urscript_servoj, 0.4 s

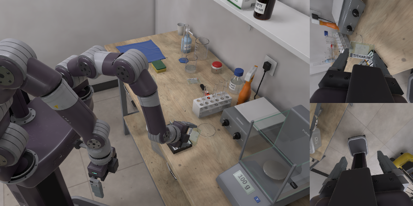R joints -15 5 23 124 0 28 15, 330 -119 217, 0 0 -100, 0 -100 0, 94. L joints -14 55 8 101 86 -49 -100, 533 242 121, 40 68 -62, -17 -60 -78, 74. Torso joints 857. Base. Camera 636 -547 1004, -23 71 -67, 95 31 0
servoj([-0.2567, 0.0824, 0.4049, 2.1580, -0.0002, 0.4974, 0.2568]) # right
rq_move(0) # right
servoj([-0.2504, 0.9642, 0.1399, 1.7673, 1.5035, -0.8607, -1.7513]) # left
rq_move(55) # left
set_torso([0.857])
set_base([0.000, 0.000, 0.0000])

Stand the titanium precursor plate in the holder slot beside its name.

servoj([-0.2568, 0.0695, 0.4347, 2.1419, -0.0002, 0.4959, 0.2569]) # right
servoj([-0.2715, 0.9928, 0.1966, 1.9312, 1.2326, -1.0524, -1.9079]) # left
rq_move(82) # left
set_torso([0.859])
set_base([0.000, 0.000, 0.0001])
